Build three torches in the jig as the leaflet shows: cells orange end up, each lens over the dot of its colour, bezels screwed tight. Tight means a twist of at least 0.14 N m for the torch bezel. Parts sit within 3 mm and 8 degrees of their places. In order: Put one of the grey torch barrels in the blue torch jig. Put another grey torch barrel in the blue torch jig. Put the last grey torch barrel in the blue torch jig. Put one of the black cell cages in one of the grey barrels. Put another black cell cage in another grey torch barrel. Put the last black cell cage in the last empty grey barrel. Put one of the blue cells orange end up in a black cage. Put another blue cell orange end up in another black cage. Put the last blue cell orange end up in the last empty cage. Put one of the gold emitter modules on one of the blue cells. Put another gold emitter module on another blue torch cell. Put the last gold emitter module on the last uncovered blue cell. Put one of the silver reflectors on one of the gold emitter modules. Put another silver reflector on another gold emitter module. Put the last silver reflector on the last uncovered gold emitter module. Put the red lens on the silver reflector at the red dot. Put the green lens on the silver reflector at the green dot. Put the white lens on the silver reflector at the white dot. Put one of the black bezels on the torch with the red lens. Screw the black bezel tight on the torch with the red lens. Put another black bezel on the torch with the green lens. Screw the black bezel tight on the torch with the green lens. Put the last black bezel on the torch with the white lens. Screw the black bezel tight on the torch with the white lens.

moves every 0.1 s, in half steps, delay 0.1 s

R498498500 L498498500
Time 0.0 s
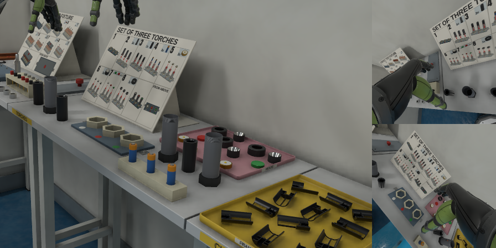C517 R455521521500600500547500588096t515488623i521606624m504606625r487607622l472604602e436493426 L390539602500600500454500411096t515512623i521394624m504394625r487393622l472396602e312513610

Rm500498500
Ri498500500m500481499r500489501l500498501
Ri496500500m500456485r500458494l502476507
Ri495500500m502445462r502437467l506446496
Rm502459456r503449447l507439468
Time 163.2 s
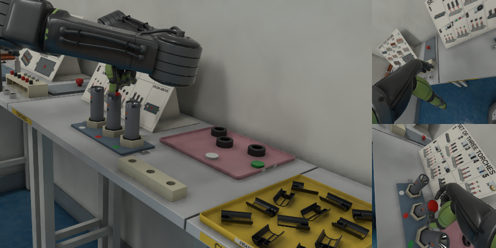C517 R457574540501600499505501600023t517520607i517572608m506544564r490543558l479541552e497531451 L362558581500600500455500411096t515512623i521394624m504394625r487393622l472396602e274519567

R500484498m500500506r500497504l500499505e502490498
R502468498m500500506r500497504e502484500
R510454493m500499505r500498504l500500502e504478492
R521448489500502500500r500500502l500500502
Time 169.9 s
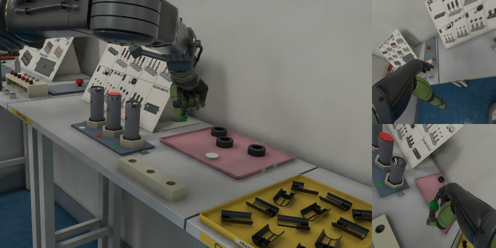C517 R499573500501600500526499597017t517525607i517568608m506545564r490543557l478542551e481508404 L362558581500600500455501411096t515512623i521394624m504394625r487393622l472396602e274519567

R419464554500478502500
R423468558500480502500t500503498i501495498m500500499
R425474560500480502500t500501499i501496499m500499501l501500501
R429482560500482500500m500499502r500499502l501499502
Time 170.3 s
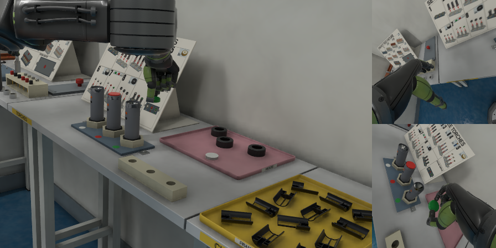C517 R481566513500600500510500599017t517525607i517568608m506545563r490543557l478542551e488514414 L362558581500600500455501411096t515512623i521394624m504394625r487393622l472396602e274519567

R440498549500488500500m500499503r500499503
R454514536500494502500m500500503l501499502
R473524519
R488524507
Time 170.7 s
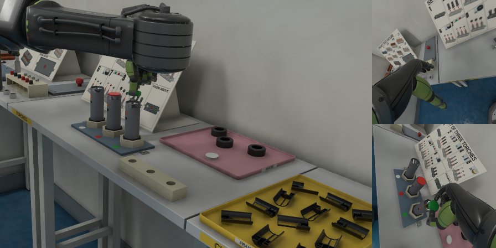C517 R472569522500600500505500600017t517524607i518567608m506544567r490542559l479540554e493521424 L362558581500600500455500411096t515512623i521394624m504394625r487393622l472396602e274519567

R494514500
hold
hold
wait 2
R500498500
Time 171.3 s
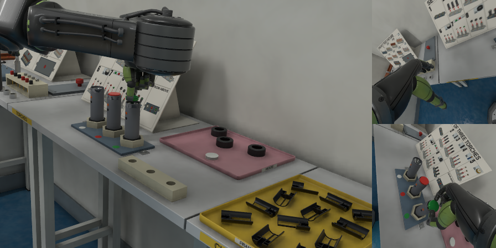C517 R471571522500600500505500600017t517524607i518567608m506544567r490542560l479540554e493521425 L362558581500600500455500411096t515512623i521394624m504394625r487393622l472396602e274519567

R502498500500500498500
hold
R500498498
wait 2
R498502502500500498500
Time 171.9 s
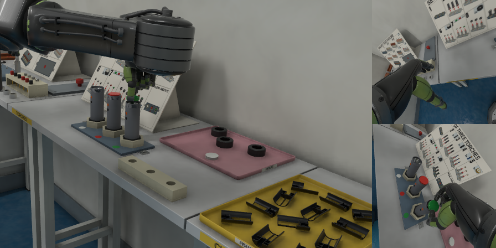C517 R472571522500600500505500600017t517524607i518567608m506544567r490542560l479540554e493521425 L362558581500600500455500411096t515512623i521394624m504394625r487393622l472396602e274519567

R498506504500500496500
R500510504
R502510502
R500506500
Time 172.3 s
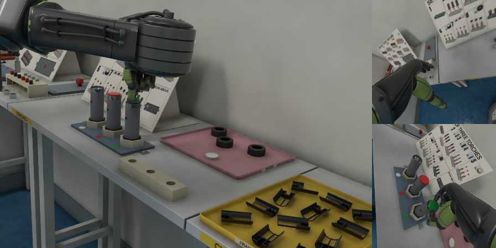C517 R472573523502600500505500600017t517524607i518567608m506544567r490542560l479540554e493522426 L362558581500600500455500411096t515512623i521394624m504394625r487393622l472396602e274519567

R500502500i500497499r500500501l500500501
R500502500t500501500i500499500r500500501l500500501
Rt500499500i500501500r500500499l500500499
R498502498t500496500i500504500r500500499l500500499
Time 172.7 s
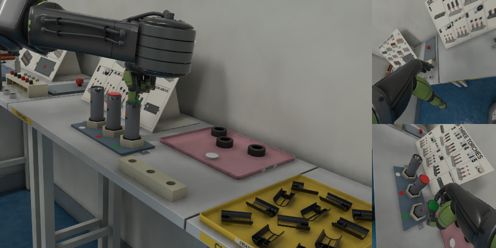C517 R472573523502600500505500600017t517524607i517567608m506544567r490542560l479540554e493522426 L362558581500600500455500411096t515512623i521394624m504394625r487393622l472396602e274519567

Rt499495500i499505500
hold
hold
hold
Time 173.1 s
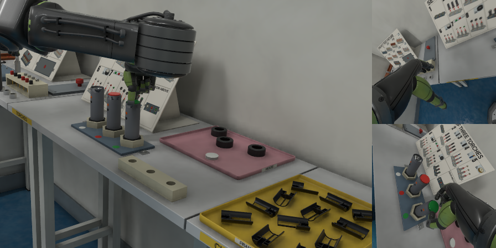C517 R472574523502600500505500600023t516520606i517572608m506544567r490542559l478540554e493522426 L362558581500600500455500411096t515512623i521394624m504394625r487393622l472396602e274519567

R500486498t499496501i500504500m500500502r500500502l500500502
R504472498t499495501m500499504r500498503
R516464495500498500500t500498500m500499505r500498503
R534466490500496500500t501501499m500500504r500498503l500500502
